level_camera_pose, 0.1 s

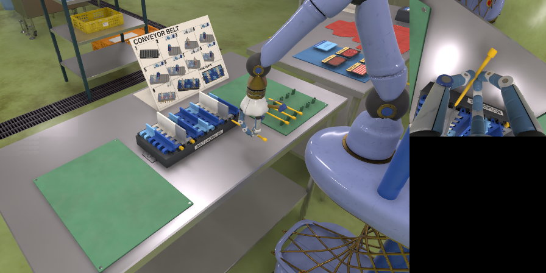R 162 672 870, 1 100 0, -72 1 -69, 4, tips 0 -14 147, 7 4 145, -7 4 146. Base. Camera 725, 0 62 78, 100 0 0
R541668467501600500428501431004t500500500i500500500m500500500 B500500500

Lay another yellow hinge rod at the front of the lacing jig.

R532668459500600500428500431000t499509496i499495498m503494497
